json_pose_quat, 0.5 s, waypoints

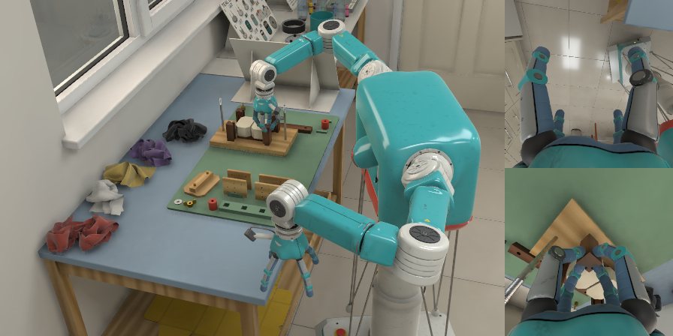R 387 -444 111, -1 0 -100, 93 -36 -1, 16, tips 0 -16 123, 17 0 123, 0 13 122, -15 0 122. L 384 397 218, 0 0 -100, 51 -86 0, 126, tips 0 73 123, 73 0 123, 0 -73 123, -73 0 123. Base. Camera 460 1419 1224, -1 -82 -57, -100 5 -6
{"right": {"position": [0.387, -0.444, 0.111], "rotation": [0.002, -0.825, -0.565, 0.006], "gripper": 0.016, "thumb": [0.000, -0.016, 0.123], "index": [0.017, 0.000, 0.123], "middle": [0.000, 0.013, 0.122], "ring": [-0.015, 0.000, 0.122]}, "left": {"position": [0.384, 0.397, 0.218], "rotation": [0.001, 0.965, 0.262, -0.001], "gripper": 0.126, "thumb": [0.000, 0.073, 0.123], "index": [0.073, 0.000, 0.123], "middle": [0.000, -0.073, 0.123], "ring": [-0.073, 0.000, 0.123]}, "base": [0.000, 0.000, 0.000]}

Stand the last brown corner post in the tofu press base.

{"right": {"position": [0.387, -0.443, 0.104], "rotation": [0.003, -0.825, -0.565, 0.006], "gripper": 0.001, "thumb": [0.001, -0.001, 0.114], "index": [-0.004, -0.006, 0.111], "middle": [0.005, 0.007, 0.119], "ring": [-0.004, -0.007, 0.116]}, "base": [0.000, 0.000, -0.001]}
